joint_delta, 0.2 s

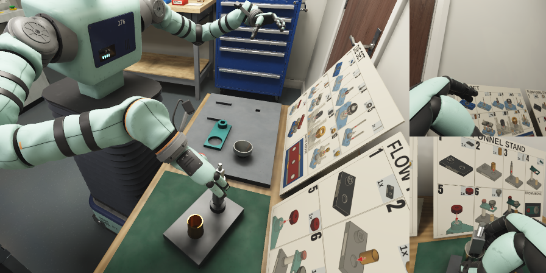R joints 53 67 -40 105 63 -70 111, 613 -261 104, 27 44 -86, 87 -49 1, 19, tips 13 22 104, 18 53 105, 3 54 105. L joints 17 57 15 109 119 -49 30, 520 299 251, 25 -89 -39, -90 -7 -42, 81, tips 13 10 103, 18 -89 104, 3 -89 105. Torso joints 207. Camera 741 -554 492, -37 68 -63, 88 47 -1

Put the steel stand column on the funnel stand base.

R495497499499492504500485t503520494i499487495m500493497
